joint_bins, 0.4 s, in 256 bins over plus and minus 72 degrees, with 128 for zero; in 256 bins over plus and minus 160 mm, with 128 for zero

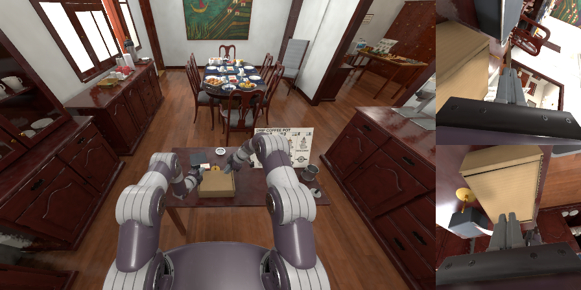R joints -3 51 15 74 -139 -46 61, 542 -61 178, -1 47 -88, -100 -1 0, 5. L joints -2 53 40 85 -24 -69 -78, 582 87 144, 85 -41 -33, 37 4 93, 0. Torso joints 760. Base. Camera 26 -1 890, 72 -1 -69, -2 -100 0

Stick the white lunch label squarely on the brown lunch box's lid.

128 128 128 128 128 128 128 20 113 115 138 144 137 115 123 0 128 128 128 128
